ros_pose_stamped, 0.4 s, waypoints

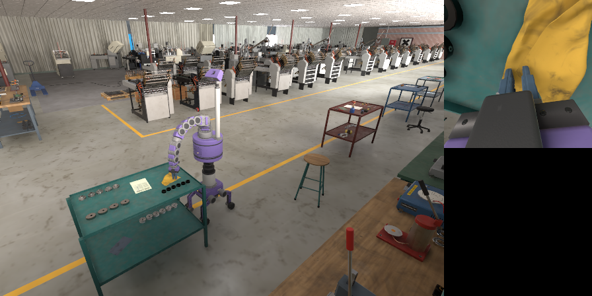R 562 173 14, 1 -1 -100, 64 -76 2, 17. Base. Camera 1516 1916 1256, -61 -67 -43, -74 67 0
pose: {position: {x: 0.5621, y: 0.1731, z: 0.0143}, orientation: {x: 0.939, y: 0.343, z: 0.003, w: 0.008}}
gripper: {position: 0.0173}
base: {forward: 0.0000, left: 0.0000, turn_left: 0.000}

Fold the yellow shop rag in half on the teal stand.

pose: {position: {x: 0.5607, y: 0.1750, z: 0.0117}, orientation: {x: 0.939, y: 0.343, z: 0.001, w: 0.007}}
gripper: {position: 0.0019}
base: {forward: 0.0004, left: 0.0000, turn_left: 0.000}
